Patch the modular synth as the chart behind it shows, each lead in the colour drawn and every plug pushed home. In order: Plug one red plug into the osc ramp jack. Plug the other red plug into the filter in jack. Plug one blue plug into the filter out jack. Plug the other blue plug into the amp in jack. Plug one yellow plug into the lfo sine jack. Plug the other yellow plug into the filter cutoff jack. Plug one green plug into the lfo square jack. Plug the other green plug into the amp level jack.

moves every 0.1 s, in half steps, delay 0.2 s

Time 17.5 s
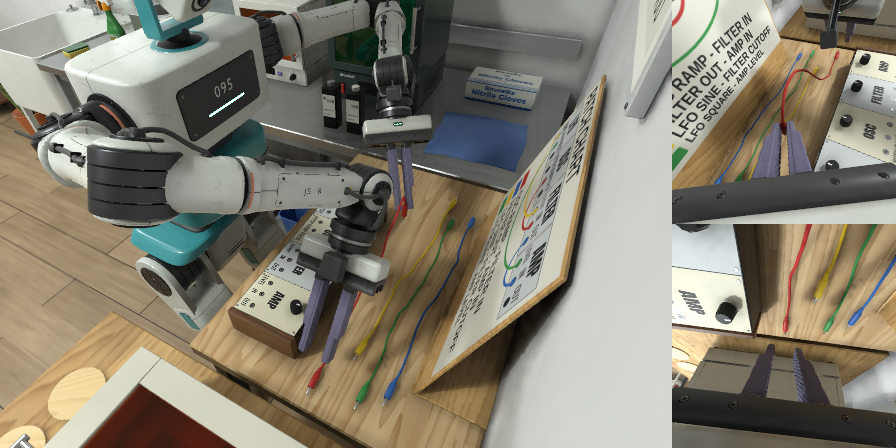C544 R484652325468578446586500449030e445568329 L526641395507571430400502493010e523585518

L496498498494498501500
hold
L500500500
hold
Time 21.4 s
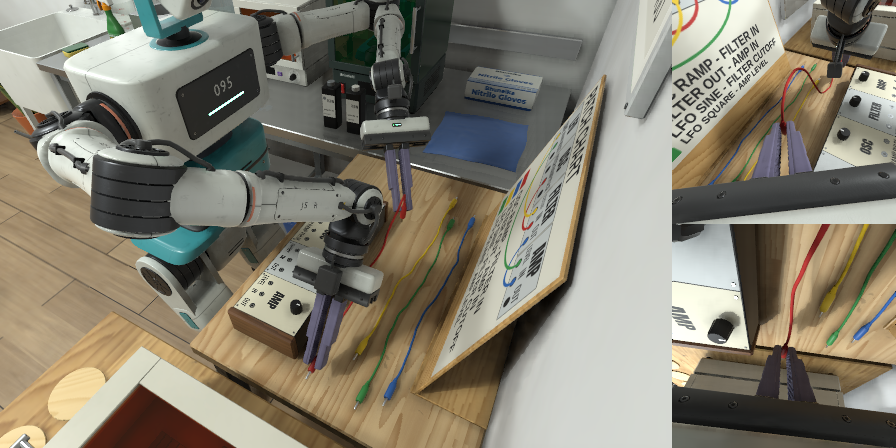C544 R483659326472581448587499451010e445571328 L525640393506567426401496488010e523586518

R511476515516516484500 L498496492503498505500
R509478516517514486500 L497494490503498505500
R507478517515514487500 L498494492503498505500
R510476517515514487500 L499496494503496505500
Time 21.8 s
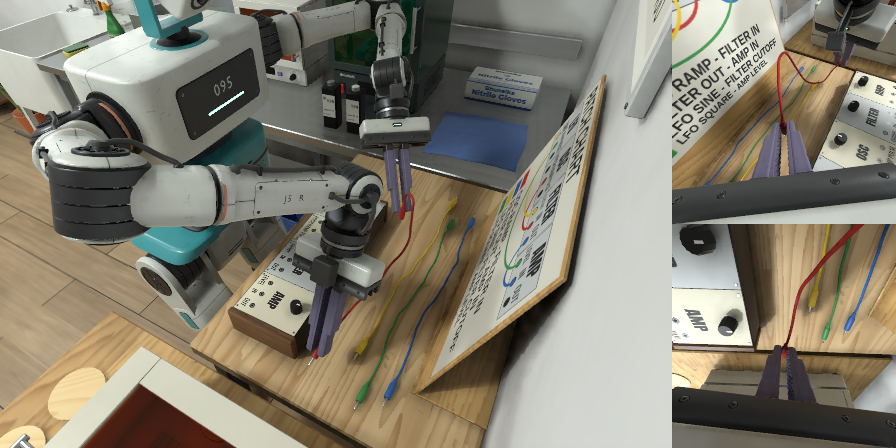C544 R485654329477589461581496441010e439568323 L525639391505569427401493486010e524585515

R511478519517514486500 L499494494505496504500
R512480516517516486500e472492488 L498494492505498504500
R511482515517516486500 L498494492503498505500e502490487
R512480516517514486500 L498496492502498503500
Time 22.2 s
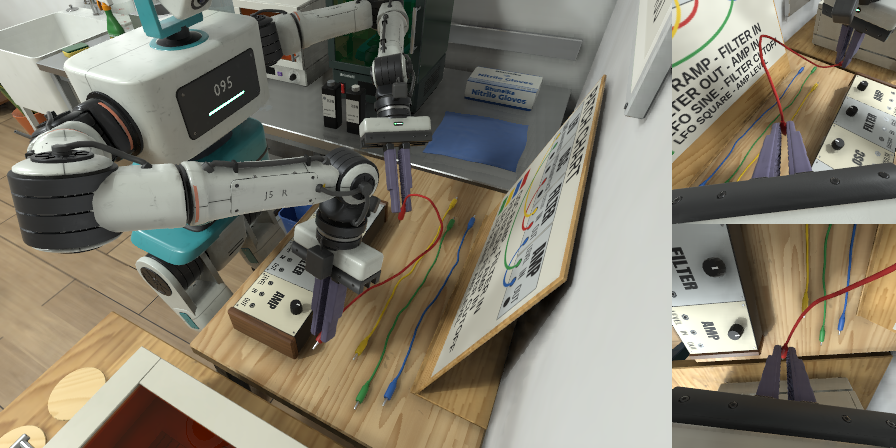C544 R487649333483595475574495432010e433567320 L524637389504571429402490484010e525583512

R512480516515514487500 L498494492502498503500
R514482517515514487500 L499496494503496505500
R514484517517514486500 L499496494503496505500
R513486515516514484500 L498496492503498505500
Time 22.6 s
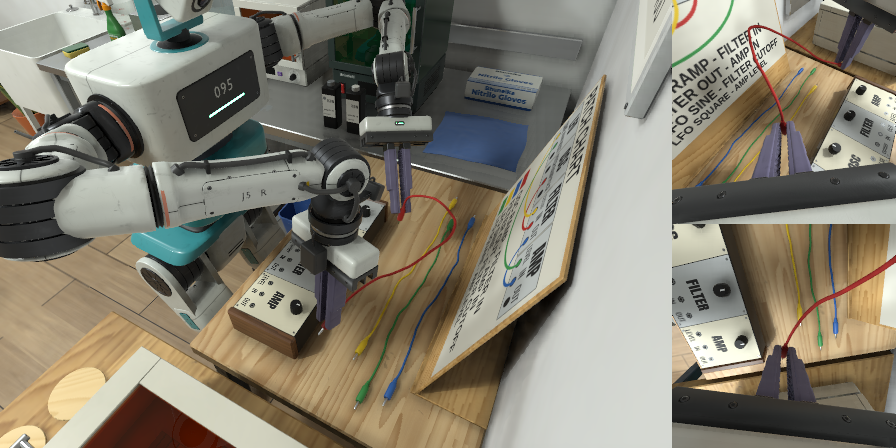C544 R489645336490599487566497425010e427566317 L524637388503572431402487482010e526582509

R512486514516514484500 L497494490505498504500
R515484514517514486500 L498494489505498504500
R516484516517516486500 L498494492503498505500
R516486516515516487500 L499496494502498503500
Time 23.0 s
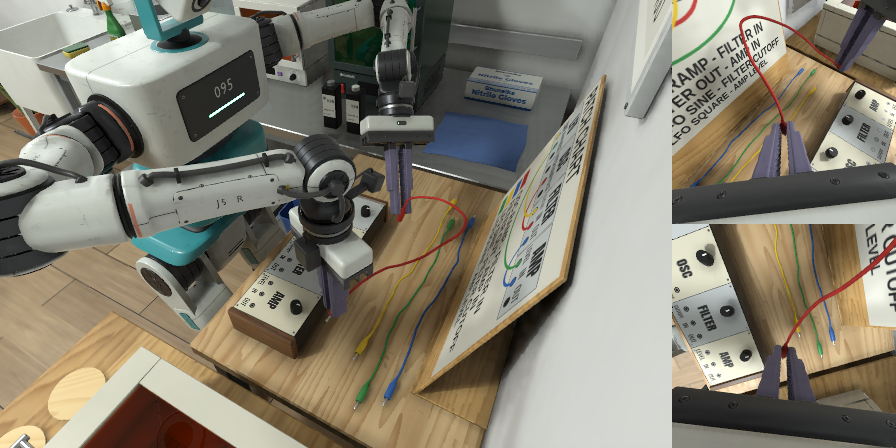C544 R492641339501600499557499418010e421567314 L523636386502574433403484480010e526580506

R516486516515514487500e476502491 L498496492502498503500
R516488516517514486500 L497496490503498505500
R515488514517514486500 L497496490503496505500
R515488514517514486500 L499496491503496505500
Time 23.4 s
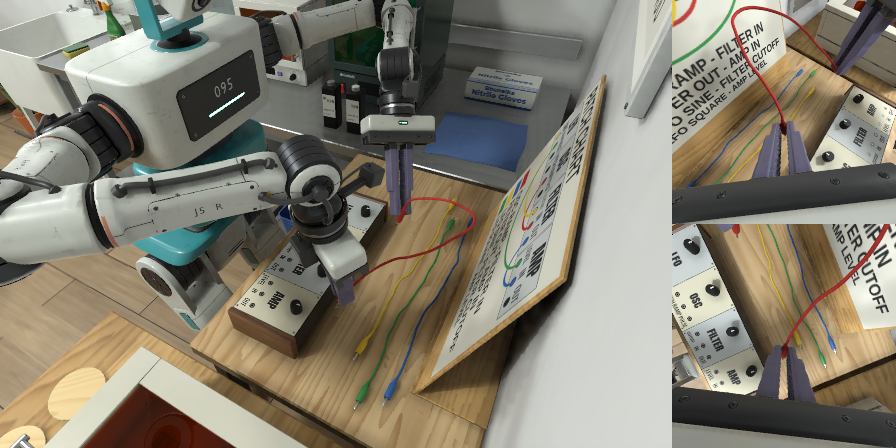C544 R496638343512599511548504412010e417569312 L523634384501576434404481478010e527579504

R514488517516514484500 L499496491503498505500
R514490517516514484500 L498496492503498505500
R515490514517514486500 L499496494505498504500
R517490513517514486500 L499496494504498502500
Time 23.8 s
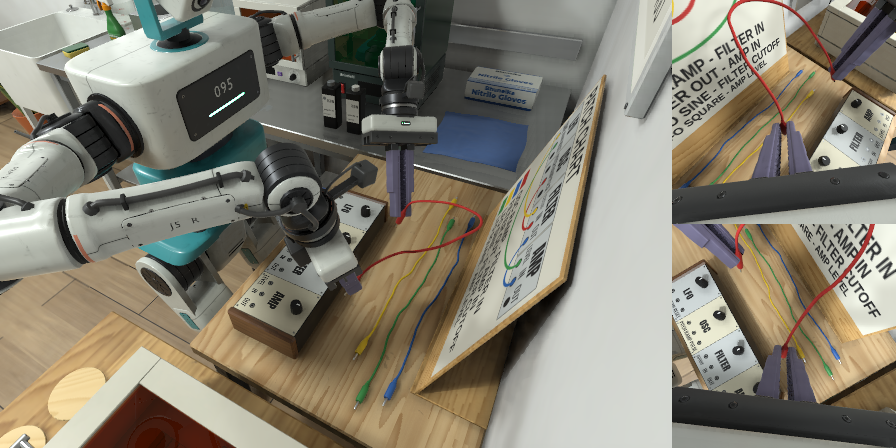C544 R499635347526594522538511408010e411571309 L523634382499577437406478475010e527578500

R518492515517514486500 L499496494502498503500
R518494515515514487500 L499494494503496505500
R517494513515514487500 L497496495503498505500
R513496511514512488500e481506495 L497496495502498503500
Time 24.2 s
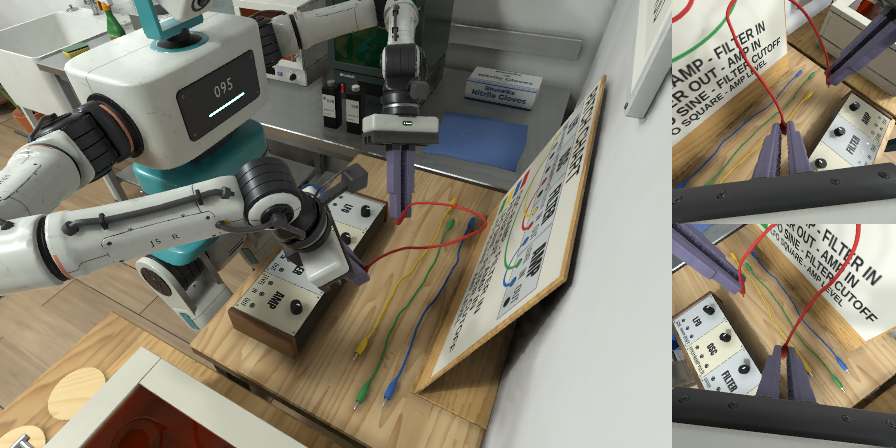C544 R503633350539587530529520406010e406574307 L522633381497579438407475472010e528577498

R510496510510508490500
R508496507508506493500 L501500497501498502500
hold
hold
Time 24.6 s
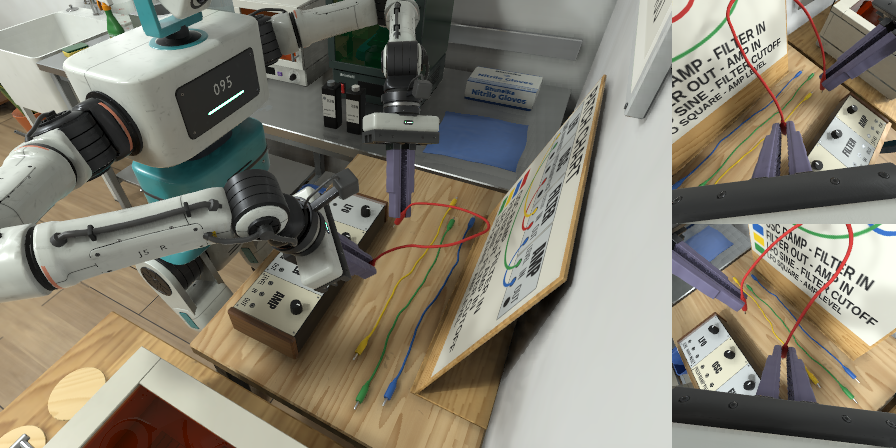C544 R506632352548581534524526406010e402576306 L522632380497580440408474471010e528576496

R500500500
hold
B499500500
B492500500
B480500500
R497498502499502498500 B465500500
